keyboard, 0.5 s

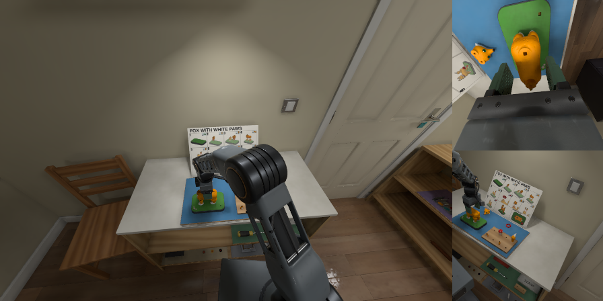R -88 634 430, 1 100 0, 12 0 -99, 61. Base. Camera 761, 0 66 75, 100 0 0

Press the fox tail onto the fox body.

> d120 r11 w19 q27 x22
